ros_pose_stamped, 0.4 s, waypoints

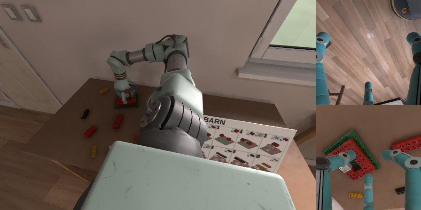R 344 -586 860, 1 -1 -100, 69 73 0, 56, tips 0 -36 147, 31 18 146, -31 18 146. L 50 607 1086, 0 0 -100, 0 -100 0, 142, tips 0 82 147, 71 -41 147, -71 -41 147. Base. Head -78 47. Camera 40 -78 1402, 14 -66 -73, -98 -21 0
right_pose: {position: {x: 0.3444, y: -0.5863, z: 0.8599}, orientation: {x: 0.369, y: 0.929, z: -0.002, w: 0.004}}
right_gripper: {position: 0.0557}
right_thumb: {thumb_x: 0.0000, thumb_y: -0.0358, thumb_z: 0.1465}
right_index: {index_x: 0.0313, index_y: 0.0179, index_z: 0.1463}
right_middle: {middle_x: -0.0310, middle_y: 0.0178, middle_z: 0.1462}
left_pose: {position: {x: 0.0499, y: 0.6068, z: 1.0856}, orientation: {x: -1.000, y: 0.001, z: 0.001, w: 0.000}}
left_gripper: {position: 0.1421}
left_thumb: {thumb_x: 0.0000, thumb_y: 0.0820, thumb_z: 0.1466}
left_index: {index_x: 0.0711, index_y: -0.0410, index_z: 0.1465}
left_middle: {middle_x: -0.0711, middle_y: -0.0410, middle_z: 0.1465}
base: {forward: 0.0000, left: 0.0000, turn_left: 0.000}
head: {pan: -1.357, tilt: 0.824}

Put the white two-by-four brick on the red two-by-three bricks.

right_pose: {position: {x: 0.3306, y: -0.4466, z: 0.8639}, orientation: {x: 0.026, y: 1.000, z: -0.001, w: 0.000}}
right_gripper: {position: 0.0563}
right_thumb: {thumb_x: 0.0000, thumb_y: -0.0360, thumb_z: 0.1465}
right_index: {index_x: 0.0316, index_y: 0.0180, index_z: 0.1458}
right_middle: {middle_x: -0.0315, middle_y: 0.0180, middle_z: 0.1461}
left_pose: {position: {x: 0.0506, y: 0.6066, z: 1.0857}, orientation: {x: -1.000, y: 0.001, z: 0.001, w: 0.000}}
